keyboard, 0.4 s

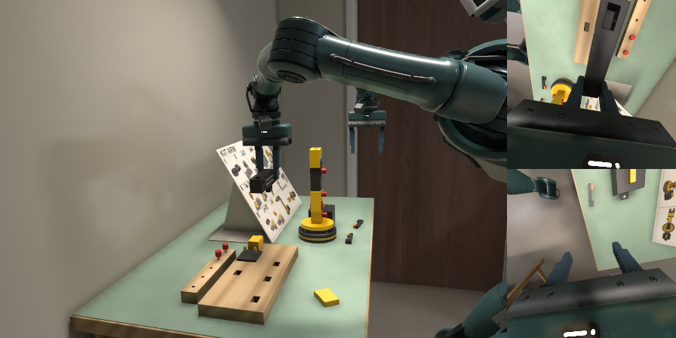R 350 183 1218, 0 100 0, -95 0 31, 74. L 27 189 926, -1 100 0, -95 0 31, 27. Base. Camera 1164, -1 18 98, 100 5 0

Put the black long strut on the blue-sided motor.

L> d43 r49 w67 x27
